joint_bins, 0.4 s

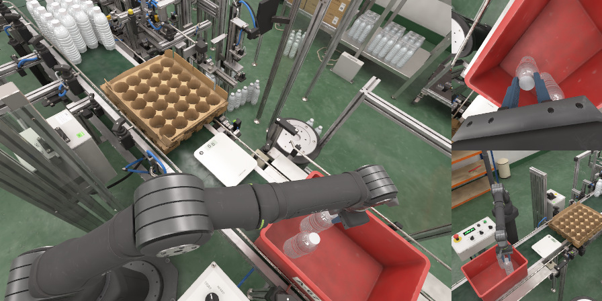R joints 33 52 45 0 75 0, 640 -398 206, 12 -8 -99, -54 -84 0, 30. Camera 244 -265 846, 43 30 -85, 69 -72 9

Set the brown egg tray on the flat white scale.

128 128 128 128 128 128 126
